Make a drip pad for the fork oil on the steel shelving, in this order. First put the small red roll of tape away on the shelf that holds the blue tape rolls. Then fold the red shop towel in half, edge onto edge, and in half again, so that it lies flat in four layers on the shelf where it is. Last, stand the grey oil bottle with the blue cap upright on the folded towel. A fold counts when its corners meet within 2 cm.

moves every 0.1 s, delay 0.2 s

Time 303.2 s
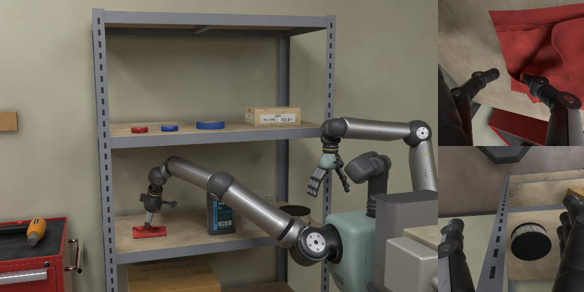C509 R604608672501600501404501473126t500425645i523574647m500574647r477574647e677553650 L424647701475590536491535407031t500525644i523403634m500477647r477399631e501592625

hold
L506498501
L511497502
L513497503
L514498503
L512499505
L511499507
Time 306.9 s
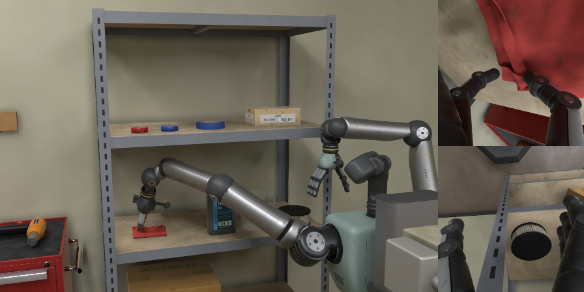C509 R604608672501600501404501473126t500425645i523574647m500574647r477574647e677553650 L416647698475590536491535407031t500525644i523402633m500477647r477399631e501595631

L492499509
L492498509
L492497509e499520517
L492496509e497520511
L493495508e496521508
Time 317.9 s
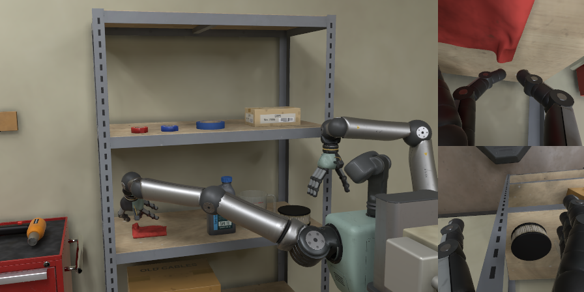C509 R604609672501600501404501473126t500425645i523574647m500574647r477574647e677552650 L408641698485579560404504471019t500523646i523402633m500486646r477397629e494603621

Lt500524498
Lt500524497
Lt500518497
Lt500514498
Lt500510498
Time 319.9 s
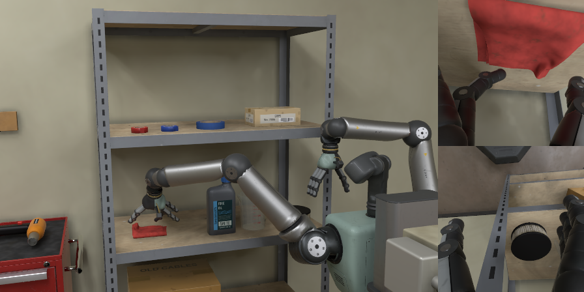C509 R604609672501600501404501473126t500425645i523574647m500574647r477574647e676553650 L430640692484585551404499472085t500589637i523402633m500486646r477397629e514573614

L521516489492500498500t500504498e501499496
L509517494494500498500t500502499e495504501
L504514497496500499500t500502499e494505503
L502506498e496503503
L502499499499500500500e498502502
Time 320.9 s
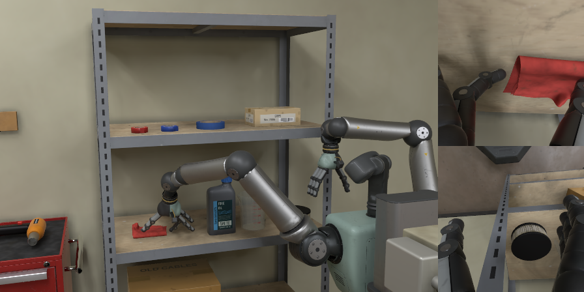C509 R604608672501600501404501473126t500425645i523574647m500574647r477574647e677552650 L444649686486591538404497473092t500595633i523402633m500486646r477397629e516570606

L500499500495500500500e499503512
L499499499494499500500e498503512
L499499498494499500500
L499498499494500500500e498504513
L499499499494500501500
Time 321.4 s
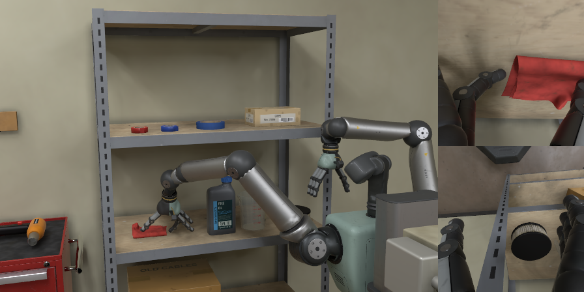C509 R604609672501600501404501473126t500425645i523574647m500574647r477574647e676552650 L443649686487594531404495473092t500595633i523402633m500486646r477397629e516571610

L499499499494500500500e496506513
L499498499495500500500
L498500499496499500500e496507512
L496499498497500501500e495508509
L495498497e495506506
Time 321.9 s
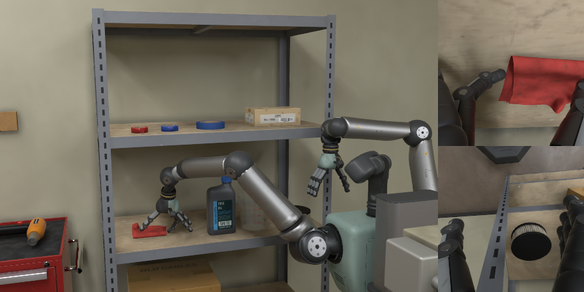C509 R604609672501600501404501473126t500425645i523574647m500574647r477574647e677552650 L442649686487597521404492473092t500595633i523402633m500486646r477397629e515572617

L495498497e495505504
L495499498e494506504
L495499498e495506504
L495498498e496505504
L496498498
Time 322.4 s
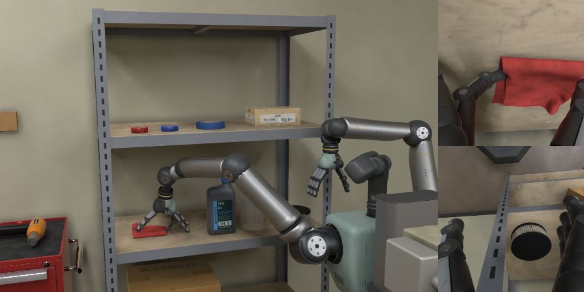C509 R604608671501600501404501473126t500425645i523574647m500574647r477574647e677552650 L439649685486597518404491473092t500595633i523402633m500486646r477397629e513575619

L497498499
L498498499
L500498499
hold
hold
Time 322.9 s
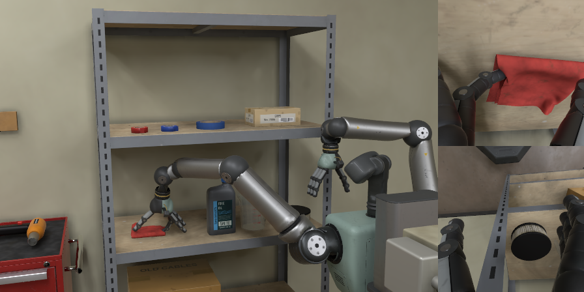C509 R604609672501600501404501473126t500425645i523574647m500574647r477574647e677552650 L436649684486597518404491473092t500595633i523402633m500486646r477397629e512577620

L500498501
L498498503
L498498504
L498498504
L498498505
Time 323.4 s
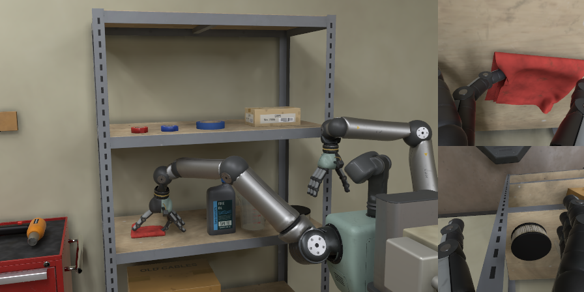C509 R604609672501600501404501473126t500425645i523574647m500574647r477574647e677552650 L435649686486597518404491473092t500595633i523402633m500486646r477397629e512578622

L498499506
L499499506
L499499506501500500500
L499498506
L499499506
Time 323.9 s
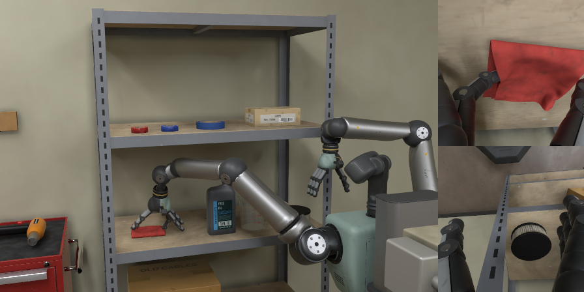C509 R604609672501600501404501473126t500425645i523574647m500574647r477574647e677552650 L434649689486597519404491473092t500595633i523402633m500486646r477397629e511580626

L498499506
L498499506501500501500
hold
hold
hold
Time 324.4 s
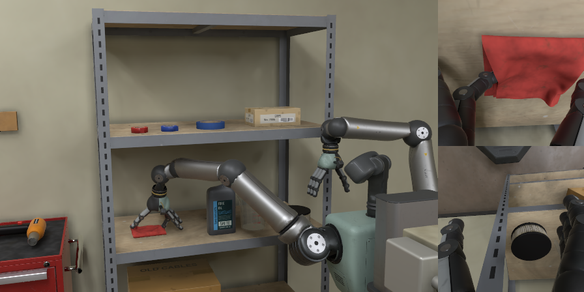C509 R604609672501600501404501473126t500425645i523574647m500574647r477574647e677552650 L432649693486597519404491473092t500595633i523402633m500486646r477397629e511582629

hold
hold
L500499503
L499499506501500500500
L499499507
L499498506501500500500
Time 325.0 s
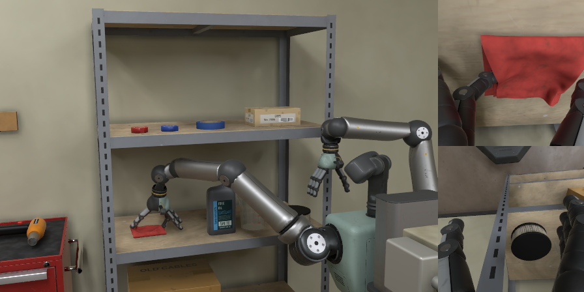C509 R604608672501600501404501473126t500425645i523574647m500574647r477574647e677552650 L432649694485597520404491473092t500595633i523402633m500486646r477397629e510583630

L499498506
L499498506501500501500
L499498507502500501500
L499498507
L498499506
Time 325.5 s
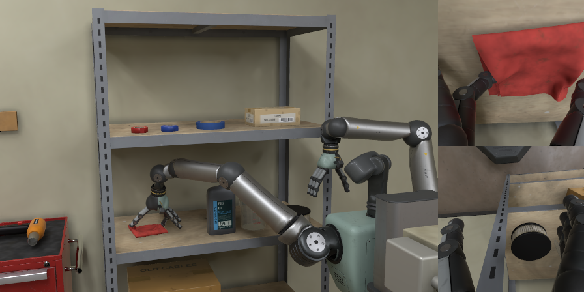C509 R604609672501600501404501473126t500425645i523574647m500574647r477574647e677552650 L431649698485597521404491473092t500595633i523402633m500486646r477397629e510585633

L499499506501500500500
L499498506
L499499506501500501500
L499498507501500501500
L499498506
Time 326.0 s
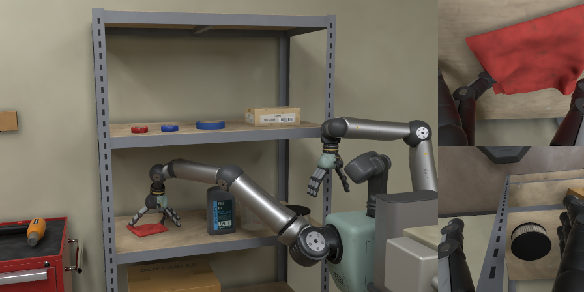C509 R604609672501600501404501473126t500425645i523574647m500574647r477574647e677552650 L429649701485596523404492473092t500595633i523402633m500486646r477397629e509588636

L500499503501500500500
hold
hold
L504497500
L506496502501500501500
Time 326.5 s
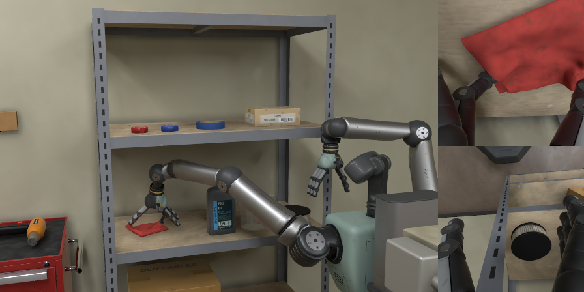C509 R604609672501600501404501473126t500425645i523574647m500574647r477574647e677552650 L429649704485596524404492473092t500595633i523402633m500486646r477397629e509589637

L507496503
L506496502
L507497502501500500500
L507497502
hold
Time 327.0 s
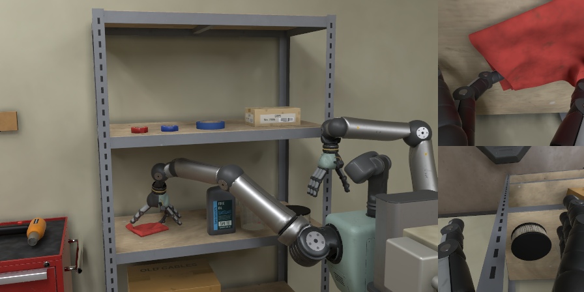C509 R604608672501600501404501473126t500425645i523574647m500574647r477574647e677552650 L431648705484595525404491473092t500595633i523402633m500486646r477397629e510587636

hold
hold
hold
hold
L500496498501498499500t500477512m500481500
L499493497503496498500t500473512
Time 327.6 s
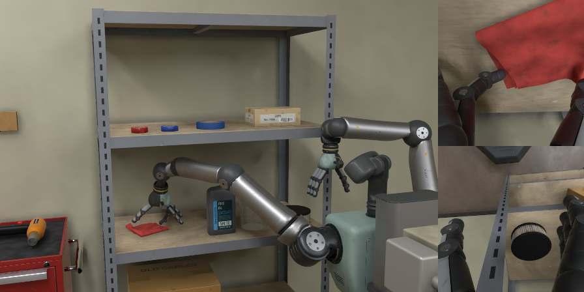C509 R604609672501600501404501473126t500425645i523574647m500574647r477574647e677552650 L432647706484595526404492473092t500595633i523402633m500486646r477397629e510586636

L498491496503495498500t500473509m500485500
L497489496503495498500t500481504
L497490496503494498500t500485501
L497491496504494498500t500487500
L497491496504494498500t500487500
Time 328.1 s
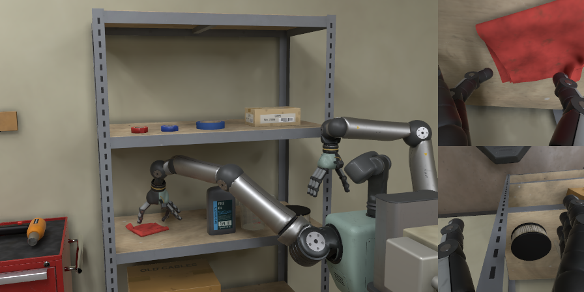C509 R604608672501600501404501473126t500425645i523574647m500574647r477574647e677552650 L430643704485594530407497463079t500564645i523402633m500468647r477397629e509587634

L497491496503494498500t500488500
L498493496502494499500t500488500
L498497497501493499500t500487500
L497499497501493500500t500487500
L497499497500493500500t500489500
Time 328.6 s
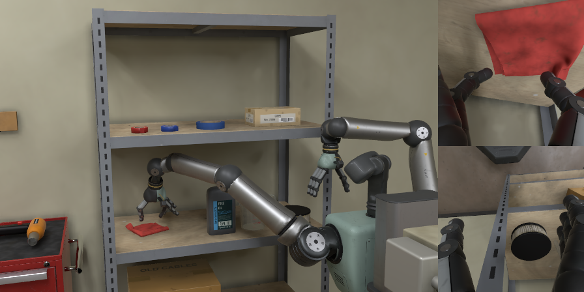C509 R604609672501600501404501473126t500425645i523574647m500574647r477574647e677552650 L428640703485593533411502454063t500548645i523402633m500467647r477397629e508587632

L498499497500493500500t500498500m500505499r500501501
L498500497500493501500t500491499i500498498m500517496r500504504
L497500497500493501500t500498500i500495496m500499500r500499500
L497500497500493500500t500497500r500499499
L498500497500493500500
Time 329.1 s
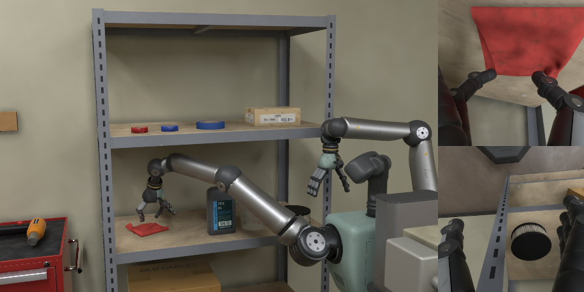C509 R604609672501600501404501473126t500425645i523574647m500574647r477574647e677552650 L425641702480593531418502442042t500536645i523403634m500476645r477399630e508587633

L498499497501493501500
L497499497501493501500i500498498r500497497
L497500497500493500500
L498503498499493500500
L499506498499494500500i500498498
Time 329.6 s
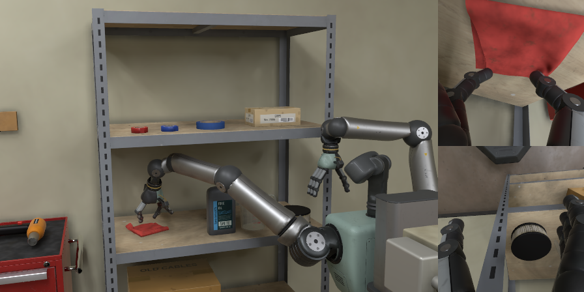C509 R604608671501600501404501473126t500425645i523574647m500574647r477574647e677552650 L423641700476593528428503431050t500535645i523399631m500468646r477400631e507588634

L500509498499495499500
L501512499499496499500
L501513499499497499500i500497497
L502511499499498499500
L502506499
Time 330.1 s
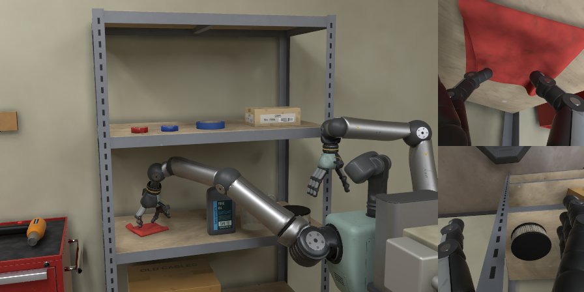C509 R604609672501600501404501473126t500425645i523574647m500574647r477574647e677552650 L422647700475594524435502424050t500535645i523399631m500467646r477399631e507591636

hold
hold
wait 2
L501500499500501500500
L502501498500503500500
L503501496500507500500
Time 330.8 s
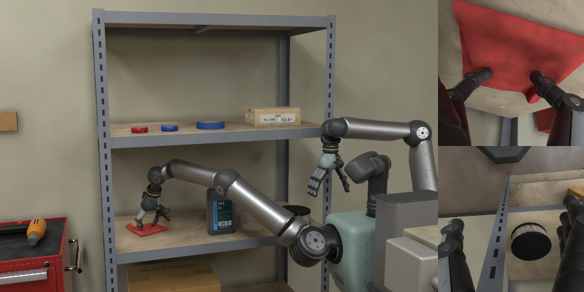C509 R604608672501600501404501473126t500425645i523574647m500574647r477574647e677552650 L422649700475594524435502424050t500535645i523399631m500467646r477399631e506591636

L503501495500512499500
L503500494500514499500
L503500493500514499500
L503500493500515499500
L503501493499515499500
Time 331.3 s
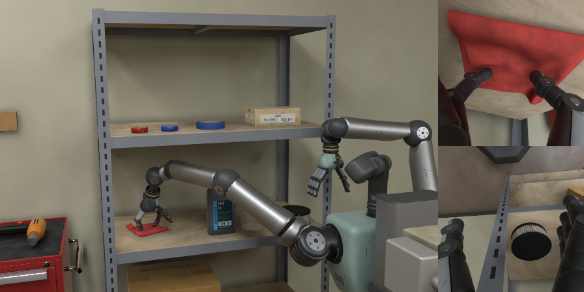C509 R604609672501600501404501473126t500425645i523574647m500574647r477574647e676552650 L423650698480594527422502437049t500534645i523399631m500467646r477399631e505590632

L503501493499515499500
L504500493500515499500
L504500493500515499500
L503501493499514499500
L503501493499514499500t500501500
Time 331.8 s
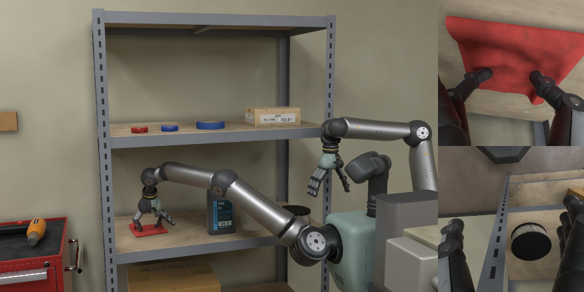C509 R604609672501600501404501473126t500425645i523574647m500574647r477574647e676552650 L424650695490595530408502461049t500534645i523399631m500467646r477399631e504590629

L503500494499515499500t500501501
L503500493499515499500t500501501
L504501493499515500500
L504501493499514500500
L504501494499514499500
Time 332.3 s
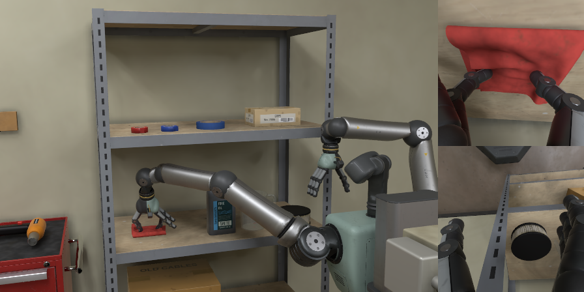C509 R604609672501600501404501473126t500425645i523574647m500574647r477574647e677552650 L425650692498596529401502488050t500535645i523399631m500467646r477399631e503591629

L503501494499515499500
L503501494499515499500
L503501494499514499500
L504501493499514500500
L504501493499515500500t500499499
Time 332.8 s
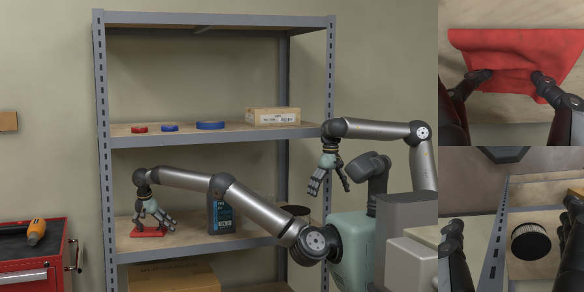C509 R604608672501600501404501473126t500425645i523574647m500574647r477574647e677552650 L427650689506596527401502516051t500536645i523399631m500467646r477399631e502594630

L504501494499515499500t500498499
L504501494499515499500
L504500494499515500500
L504500493499515500500
L504500494499515500500
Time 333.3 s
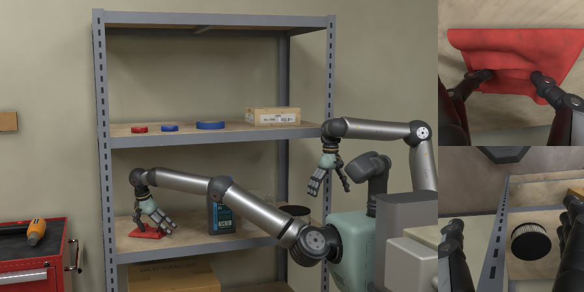C509 R604609672501600501404501473126t500425645i523574647m500574647r477574647e677552650 L428650687512597522410502543050t500535645i523399631m500467646r477399631e500597631

L504500494499514500500
L504500494500515500500
L505500494500515500500
L504500494499514500500
L504500495499511500500
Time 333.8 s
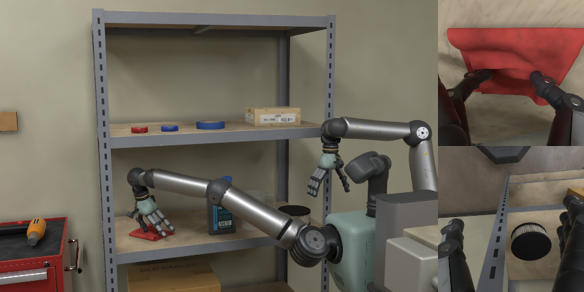C509 R604608672501600501404501473126t500425645i523574647m500574647r477574647e677552650 L429650684517597517425502566050t500535645i523399631m500467646r477399631e499599631

L504500497500508500500
Lt500499501
L502500498
hold
hold
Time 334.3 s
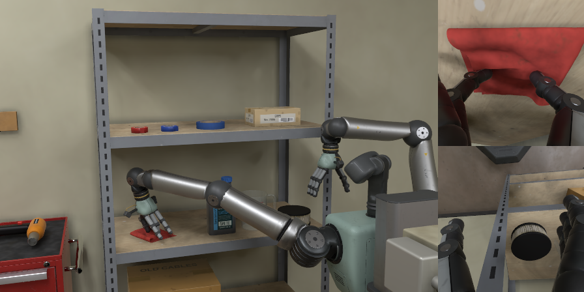C509 R604608672501600501404501473126t500425645i523574647m500574647r477574647e677552650 L430650682519597513436502577050t500535645i523399631m500467646r477399631e498601631

hold
L502493499500500499500
L502486499501499498500
L502484499502496498500
L502485500502493498500t500501499
L502489501502490499500
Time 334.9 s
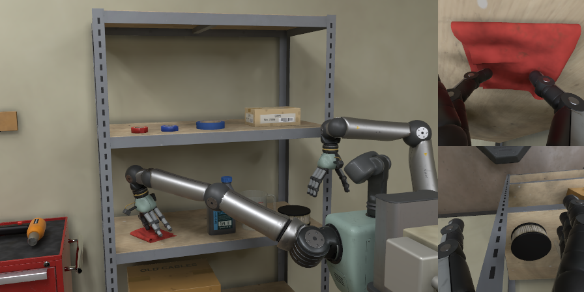C509 R604609672501600501404501473126t500425645i523574647m500574647r477574647e677553650 L430646682521597515435502576049t500534645i523399631m500467646r477399631e498603632

L502494501502487499500
L503495501502486499500
L502495501502486499500
L502495502502486499500
L502496502502486499500
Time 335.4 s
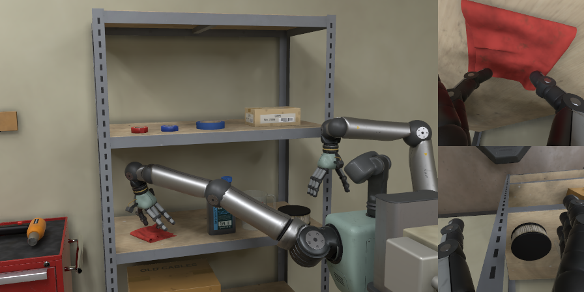C509 R604608672501600501404501473126t500425645i523574647m500574647r477574647e677552650 L429642683519595524418501557050t500535645i523399631m500467646r477399631e499597629

L502495502502486500500
L502495501501486500500
L502495502501486499500
L501495502502486499500
L501495502502486499500
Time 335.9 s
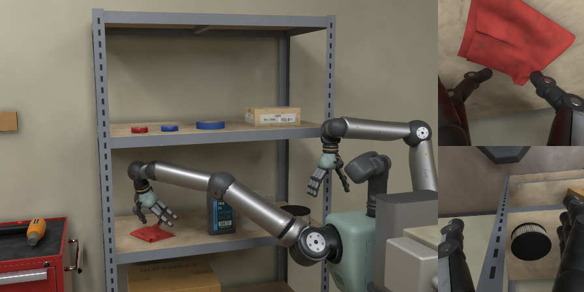C509 R604608672501600501404501473126t500425645i523574647m500574647r477574647e677552650 L429640685513594531406502533050t500535644i523399631m500467646r477399631e502591625

L502495501502486499500
L502496501501489500500
L501496501501493500500
hold
L501499499500499500500
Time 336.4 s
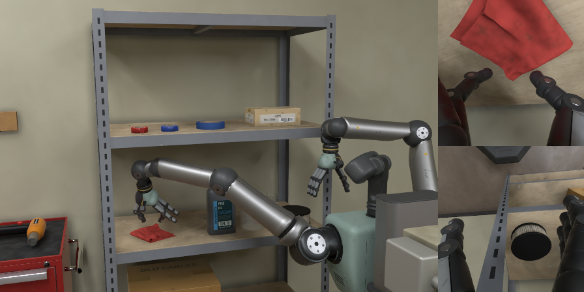C509 R604608672501600501404501473126t500425645i523574647m500574647r477574647e677552650 L429638686507593537401502512050t500535644i523399631m500467646r477399631e504587621

L502499499
hold
Lt500502500m500497500
L504499501500503500500t500505500m500494500
L505500502499506501500t500509500m500491500
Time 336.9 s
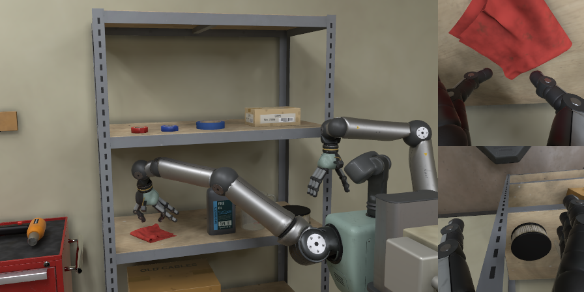C509 R604609672501600501404501473126t500425645i523574647m500574647r477574647e677552650 L429638686506593537401502511050t500535644i523399631m500467646r477399631e504586621

L506500503499508501500t500511500m500489500
L507500503499510501500t500509500m500491500
L508500503498510501500
L508500504498510501500
L508500504498511500500
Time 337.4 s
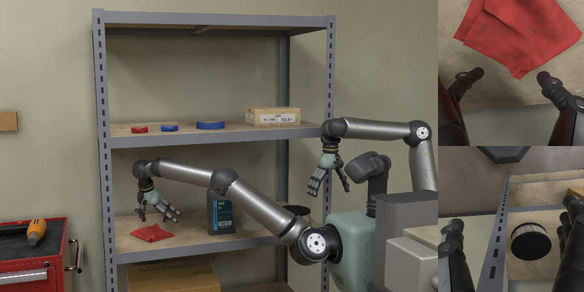C509 R604609672501600501404501473126t500425645i523574647m500574647r477574647e677552650 L432639688510594533404501526074t500546645i523399631m500454646r477399631e504587624

L507501503498510500500
L507501503498510501500
L508500504499510501500
L508500504499510501500
L508500504498511501500
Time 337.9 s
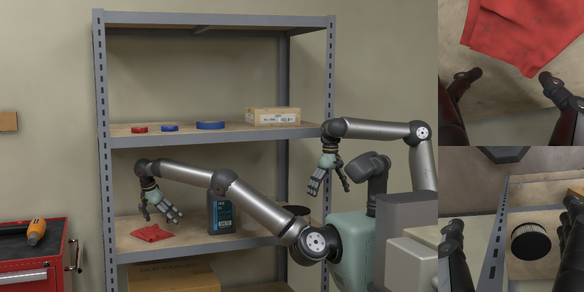C509 R604609672501600501404501473126t500425645i523574647m500574647r477574647e677552650 L435640691515595527411502545076t500547645i523399631m500454646r477399631e504589628

L507500503498510501500
L506502502499509501500
L504503501499508501500
L503503500499507501500
L502504500499506500500
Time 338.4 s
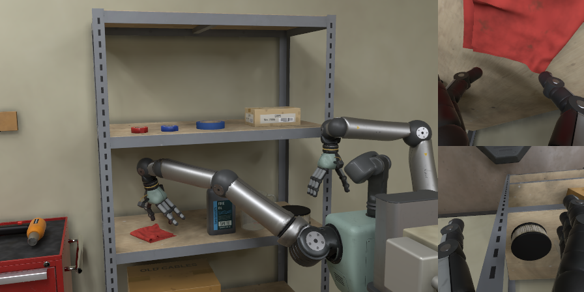C509 R604608672501600501404501473126t500425645i523574647m500574647r477574647e677552650 L438641693518596520421502561076t500547645i523399631m500454646r477399631e504591632

L502504500499506501500
L501504499499505501500
L502503499499505501500
hold
hold
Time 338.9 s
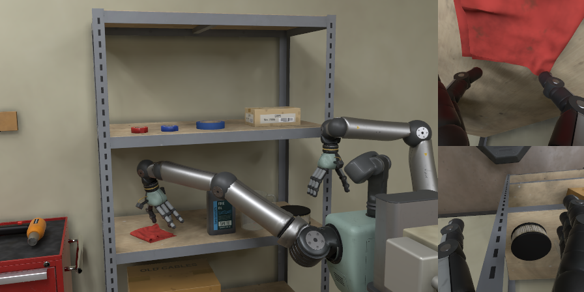C509 R604609672501600501404501473126t500425645i523574647m500574647r477574647e677552650 L438644693519597516428502569076t500547645i523399631m500454646r477399631e504594634

hold
L501503500
L500507501
L500509501
L501508501
L502507500
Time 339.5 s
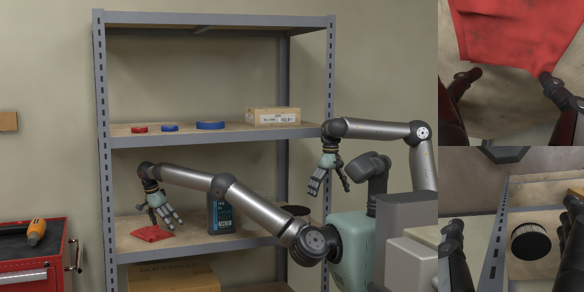C509 R604608672501600501404501473126t500425645i523574647m500574647r477574647e677552650 L438646693519597516428503569076t500547645i523399631m500454646r477399631e503595635

L502506499
hold
hold
hold
L502501499t500501501m500491500
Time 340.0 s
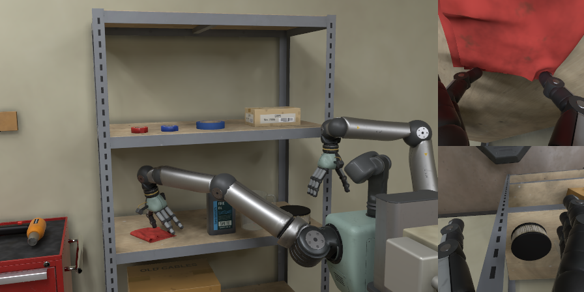C509 R604608672501600501404501473126t500425645i523574647m500574647r477574647e677552650 L438650694518597516428502569076t500548644i523399631m500454646r477399631e503595635

hold
Lm500491500
hold
hold
hold
hold
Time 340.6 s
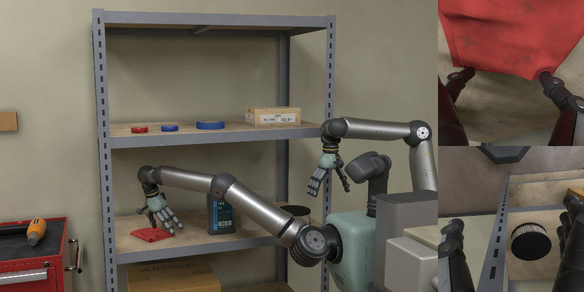C509 R604609672501600501404501473126t500425645i523574647m500574647r477574647e676552650 L438650694518597516428502569087t500548645i523399631m500443647r477399631e503595634

hold
hold
L501500499498500498500
L501500499497500497500
L500500500497500497500
L501499499497500497500
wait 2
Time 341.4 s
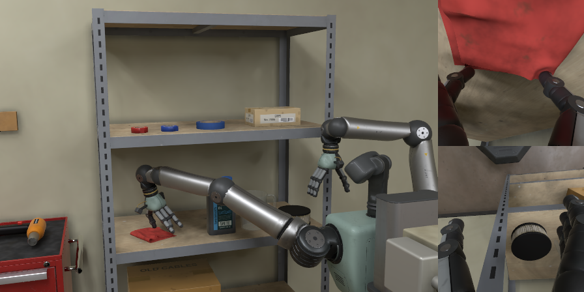C509 R604609672501600501404501473126t500425645i523574647m500574647r477574647e676553650 L437649694521597513428507569087t500548645i523399631m500443647r477399631e501601638

hold
Lm500509500
Lm500510500
Lm500509500
hold
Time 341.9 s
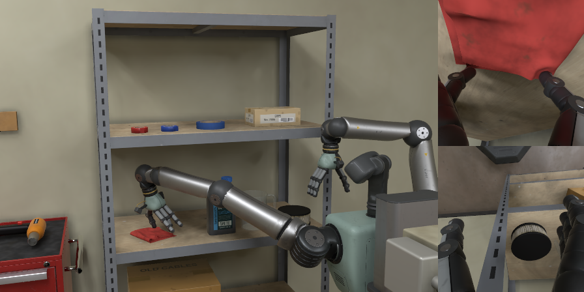C509 R604608672501600501404501473126t500425645i523574647m500574647r477574647e677552650 L437649694522597513428507569081t500548645i523399631m500450647r477399631e501602638

hold
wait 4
L502502499500500500500
L503502499501500501500
L503503498502500502500
L503503498502500502500
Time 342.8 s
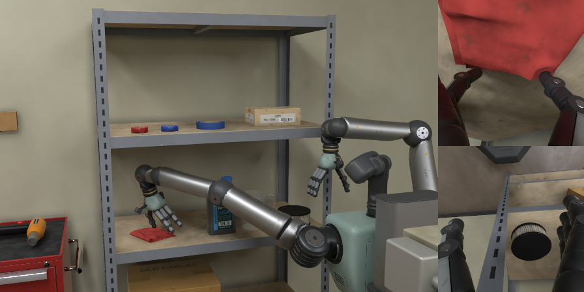C509 R604608672501600501404501473126t500425645i523574647m500574647r477574647e677552650 L437649694521597514428506569077t500548645i523399631m500453647r477399631e502600637

L503503498501500502500
L503503498501500502500
L503503499502500502500
L503503499502500502500
L502503499501500502500
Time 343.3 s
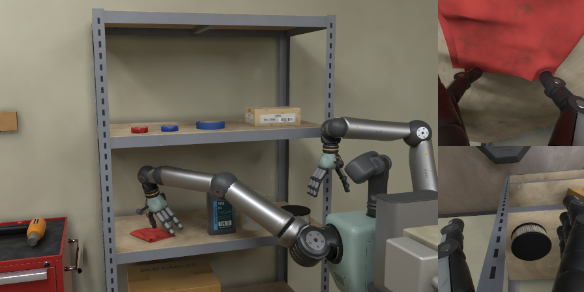C509 R604609672501600501404501473126t500425645i523574647m500574647r477574647e676552650 L438650694517597518428500569077t500549645i523399631m500454646r477399631e503594634

L502503499501500502500
hold
hold
hold
Lm500492501
hold
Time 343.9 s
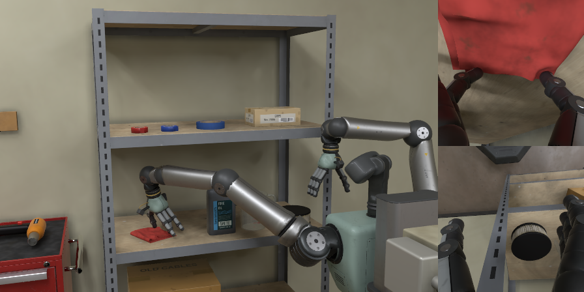C509 R604609672501600501404501473126t500425645i523574647m500574647r477574647e676553650 L438650694515597519428497569078t500549645i523399631m500453646r477399631e505590631

hold
Lm500492501
L501504499
hold
L501504499501500501500
Lm500495500
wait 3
Lt500493500
Lt500491500
hold
hold
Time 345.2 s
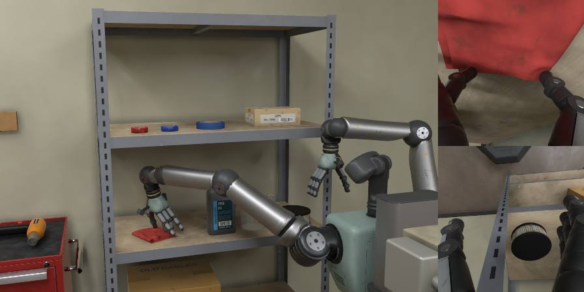C509 R604608672501600501404501473126t500425645i523574647m500574647r477574647e676552650 L438650694515597519428497569082t500546645i523399631m500447646r477399631e505590632

hold
hold
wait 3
L500504499500500500500
L500504499499500499500
L500503500499500499500
